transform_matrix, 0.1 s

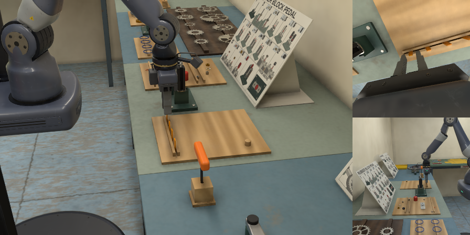R 423 -131 909, 0 0 -100, 0 -100 0, 27. Base. Camera 295 -1205 1456, 13 87 -47, 99 -15 -2
matrix: 1.000 0.001 -0.001 0.423 0.001 -1.000 0.001 -0.131 -0.001 -0.001 -1.000 0.909; gripper: 0.027
base: 0.000 0.000 0.000

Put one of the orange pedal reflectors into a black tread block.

matrix: 1.000 0.001 -0.001 0.422 0.001 -1.000 0.001 -0.130 -0.001 -0.001 -1.000 0.900; gripper: 0.023
